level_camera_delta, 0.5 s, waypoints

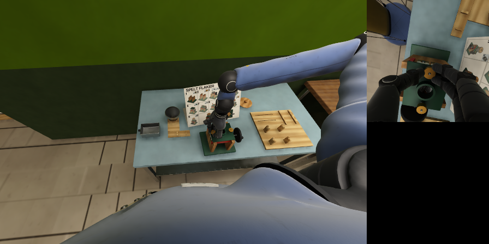R 181 723 394, 0 100 -1, -26 1 97, 14, tips 0 -18 176, 15 18 177, -15 19 177. Base. Camera 887, 0 84 54, 100 0 0

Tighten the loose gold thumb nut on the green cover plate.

R502500502500507500486t500528486i500479491m500477491 B500500500
